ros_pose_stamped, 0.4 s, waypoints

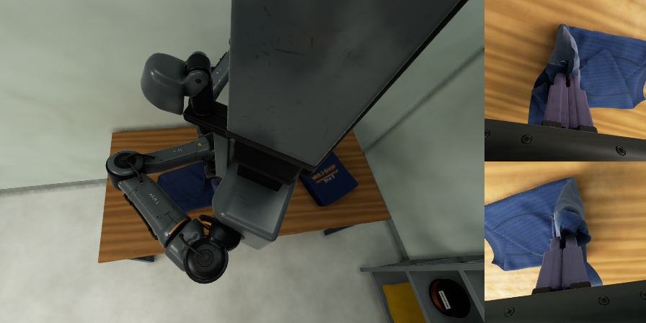R 301 -231 295, 0 0 -100, -79 -61 0, 5. L 184 -83 284, 0 0 -100, 79 62 0, 3. Base. Camera -8 260 1271, 11 -43 -89, -91 -40 8
right_pose: {position: {x: 0.3013, y: -0.2307, z: 0.2953}, orientation: {x: -0.897, y: 0.441, z: 0.000, w: 0.002}}
right_gripper: {position: 0.0045}
left_pose: {position: {x: 0.1836, y: -0.0828, z: 0.2836}, orientation: {x: -0.437, y: -0.899, z: -0.002, w: 0.002}}
left_gripper: {position: 0.0029}
base: {forward: 0.0000, left: 0.0000, turn_left: 0.000}

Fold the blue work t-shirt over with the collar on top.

right_pose: {position: {x: 0.3209, y: -0.2148, z: 0.2929}, orientation: {x: -0.897, y: 0.441, z: -0.001, w: 0.002}}
right_gripper: {position: 0.0061}
left_pose: {position: {x: 0.1969, y: -0.0628, z: 0.2812}, orientation: {x: -0.437, y: -0.899, z: -0.002, w: 0.003}}
left_gripper: {position: 0.0000}
